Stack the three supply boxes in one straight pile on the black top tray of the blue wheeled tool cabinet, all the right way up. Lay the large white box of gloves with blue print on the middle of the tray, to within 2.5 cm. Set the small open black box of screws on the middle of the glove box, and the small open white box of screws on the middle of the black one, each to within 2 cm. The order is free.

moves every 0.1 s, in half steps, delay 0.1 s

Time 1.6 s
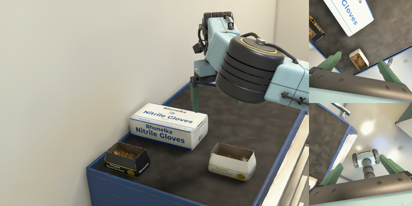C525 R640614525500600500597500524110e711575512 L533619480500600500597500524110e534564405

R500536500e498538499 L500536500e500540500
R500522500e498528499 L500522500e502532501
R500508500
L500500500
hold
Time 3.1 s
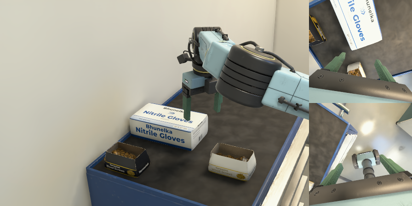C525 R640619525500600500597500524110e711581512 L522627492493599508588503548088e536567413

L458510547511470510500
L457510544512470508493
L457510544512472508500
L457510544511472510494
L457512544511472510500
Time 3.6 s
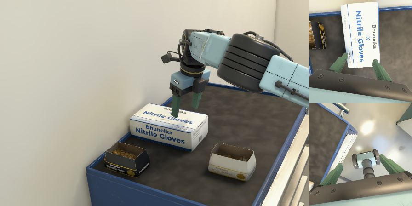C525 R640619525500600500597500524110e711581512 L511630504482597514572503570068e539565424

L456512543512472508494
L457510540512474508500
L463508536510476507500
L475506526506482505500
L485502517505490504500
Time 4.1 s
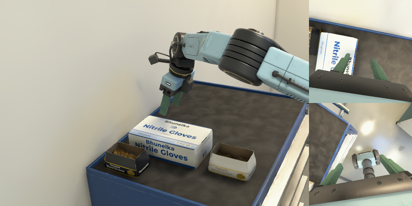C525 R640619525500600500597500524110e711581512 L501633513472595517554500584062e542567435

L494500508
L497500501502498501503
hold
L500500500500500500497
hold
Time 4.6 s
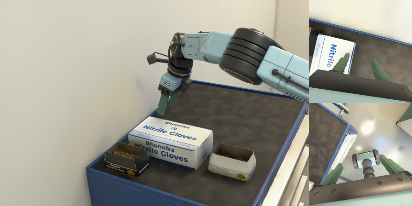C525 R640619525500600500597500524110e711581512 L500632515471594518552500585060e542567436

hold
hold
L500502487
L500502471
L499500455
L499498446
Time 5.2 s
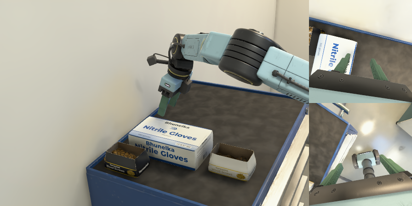C525 R640619525500600500597500524110e711581512 L500633511471594518552500585060e540566430

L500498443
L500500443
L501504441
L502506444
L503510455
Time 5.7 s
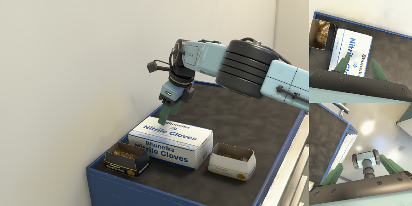C525 R640619525500600500597500524110e711581512 L500633495471594518552500585060e536568413

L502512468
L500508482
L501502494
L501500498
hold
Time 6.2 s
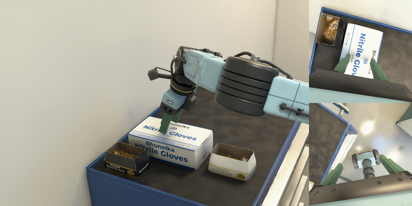C525 R640619525500600500597500524110e711581512 L501635489471594518552500585060e534571408

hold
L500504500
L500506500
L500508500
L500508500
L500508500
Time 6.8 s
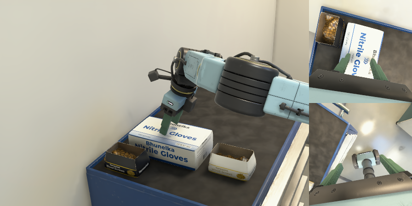C525 R640619525500600500597500524110e711581512 L501636489471594518552500585060e534571408

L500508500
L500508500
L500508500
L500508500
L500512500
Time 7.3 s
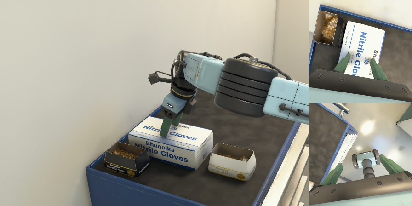C525 R640619525500600500597500524110e711581512 L501637489471594518552500585060e534572408

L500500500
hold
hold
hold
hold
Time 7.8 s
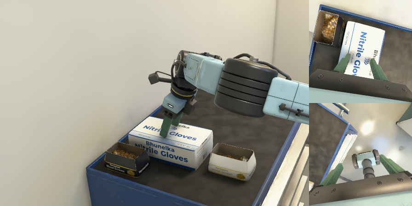C525 R640619525500600500597500524110e711581512 L501637489471594518552500585060e534571408

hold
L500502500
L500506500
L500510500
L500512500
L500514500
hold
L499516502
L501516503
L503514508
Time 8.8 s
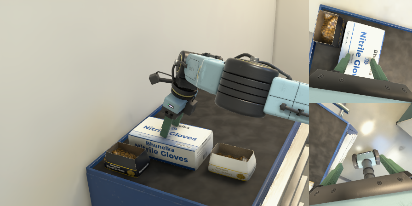C525 R640619525500600500597500524110e711581512 L501637489470594518552500585060e534571408

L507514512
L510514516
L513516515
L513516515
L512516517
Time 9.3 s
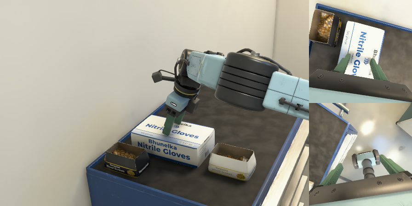C525 R640619525500600500597500524110e711581512 L503637493470594518552500585059e535570412

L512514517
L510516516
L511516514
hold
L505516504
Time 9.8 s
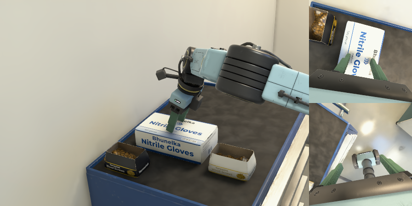C525 R640619525500600500597500524110e711581512 L506637496470594518552500585059e536568415

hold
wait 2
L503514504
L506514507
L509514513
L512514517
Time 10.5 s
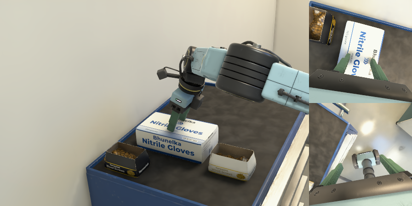C525 R640619525500600500597500524110e711581512 L507637497470594518552500585060e536567417

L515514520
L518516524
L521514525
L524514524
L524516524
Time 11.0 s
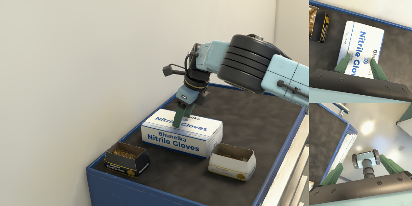C525 R640619525500600500597500524110e711581512 L511637503470594518552500585060e538565422

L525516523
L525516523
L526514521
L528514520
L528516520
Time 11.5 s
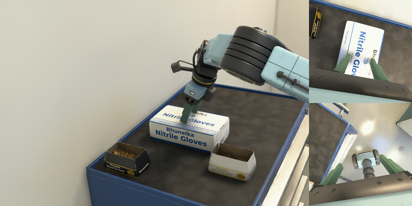C525 R640619525500600500597500524110e711581512 L518637509470594518552500585060e541563428

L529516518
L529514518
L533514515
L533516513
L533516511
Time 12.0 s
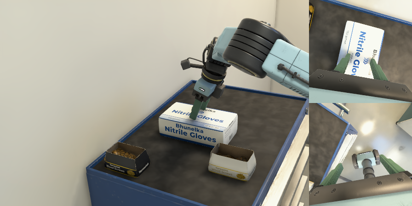C525 R640619525500600500597500524110e711581512 L525637513470594518552500585060e544561433

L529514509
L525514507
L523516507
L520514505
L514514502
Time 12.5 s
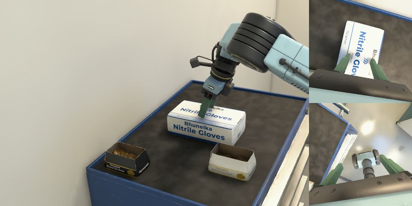C525 R640619525500600500597500524110e711581512 L531637515470594518552500585060e545560435

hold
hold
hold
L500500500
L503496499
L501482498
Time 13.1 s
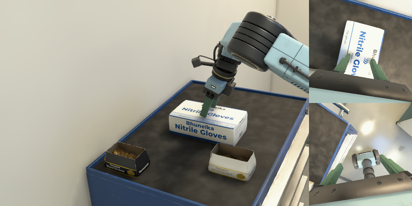C525 R640619525500600500597500524110e711581512 L532637515471594518552500585060e546559435

L498470495500500500503
L492472489
L482484483500500500505
L467488471
L454488461500500500503
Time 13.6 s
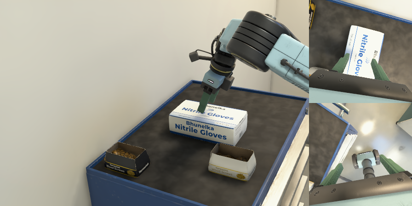C525 R640619525500600500597500524110e711581512 L528631511471594518552500585065e544558429

L444492454
L437496451500500500503
L431496448
L429496445500500500503
L430496443
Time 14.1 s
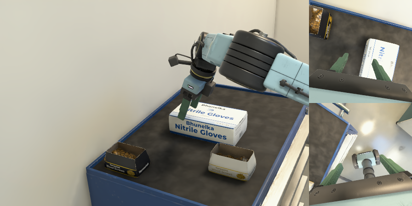C525 R640619525500600500597500524110e711581512 L511630498471594519552499585074e537564415

L431496444
L435498450
L439500452499500502504
L441504451
L440506448
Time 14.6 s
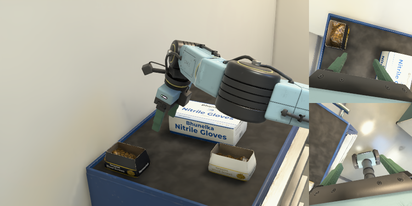C525 R640619525500600500597500524110e711581512 L494629483471594519553499585078e534574402

L441510451498498499500
L444512454498498499504
L450514461
L454518465
L461522475
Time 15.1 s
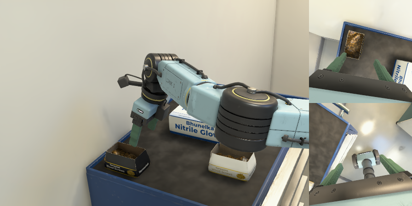C525 R640619525500600500597500524110e711581512 L480633472471594518552500585082e532583397

L467526485
L477522492
L487514494
L495508497
hold
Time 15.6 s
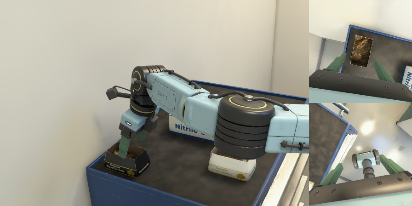C525 R640619525500600500597500524110e711581512 L474638469471594518552500585082e531585397

hold
hold
L497506501
L494514504500500500503
L492522507
L491526509500500500495
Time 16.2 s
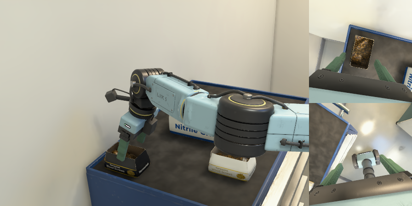C525 R640619525500600500597500524110e711581512 L473640470471594518552500585085e531584399

L490528507
L489528506
L488528507
L488528507
L489524506
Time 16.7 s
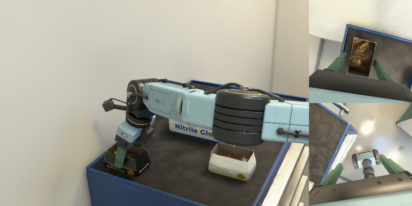C525 R640619525500600500597500524110e711581512 L470648472471594517552500586081e531583404

L493518506
L496510503
hold
hold
L500500500502500501493
hold
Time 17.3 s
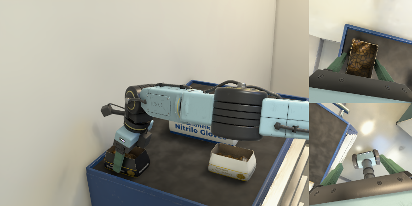C525 R640619525500600500597500524110e711581512 L469651473471594518552500586080e531583406

L500500500500500500493
hold
hold
hold
L501500498500500500493
L501500498500500500504
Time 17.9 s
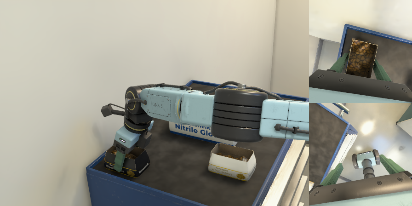C525 R640619525500600500597500524110e711581512 L469651473471594518552499585072e531584405

hold
hold
L500500500
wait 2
L500496500
L501490498
L501476498
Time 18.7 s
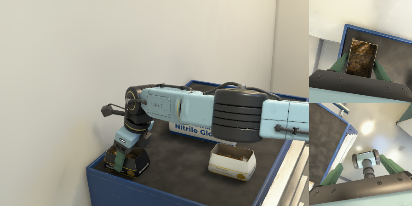C525 R639619525500600500597500524110e711581512 L469650472471594518552499586072e531584405

L502464501
L505456503
L507450503
L514446509
L525446516
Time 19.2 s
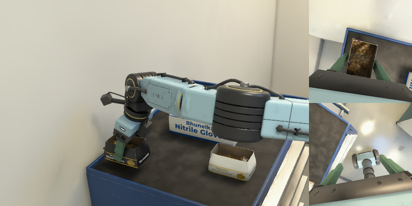C525 R639619525500600500597500524110e711581512 L471640473471594518552499585072e532581403

L539450525
L547452531
L552456535
L556462537
L556472537
